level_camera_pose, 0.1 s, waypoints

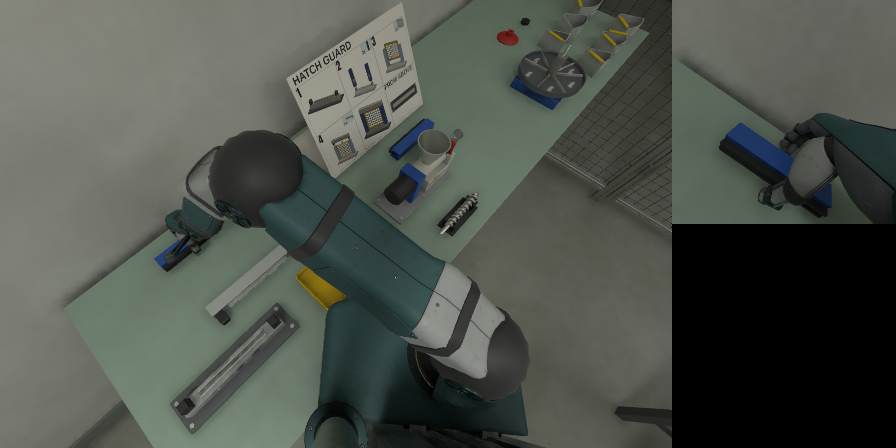R -378 772 333, -14 98 -14, -72 0 70, 64, tips 15 7 125, 21 86 126, 4 87 126. Base. Camera 800, 0 90 44, 100 0 0
R405693333486598486428500570064t500500500i500500500m500500500 B500500500

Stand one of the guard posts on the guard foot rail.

R405695333485598486429499570064
